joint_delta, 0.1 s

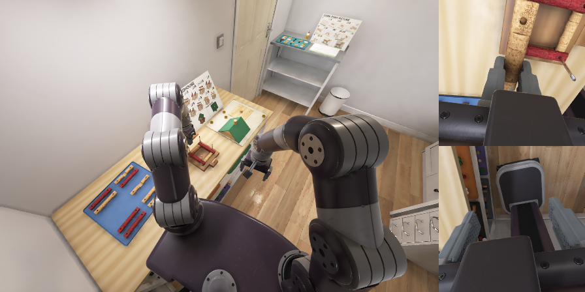R joints -38 24 16 109 0 31 38, 349 34 250, 0 0 -100, 0 -100 0, 94. L joints 34 39 31 77 -1 33 -43, 421 437 158, -1 1 -100, -16 -99 -1, 21. Torso joints 874. Base. Head 26 55. Camera 8 34 889, 52 25 -82, 44 -90 0

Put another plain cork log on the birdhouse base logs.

R499500500501500500500500 L478527490473509508510496 B500500500
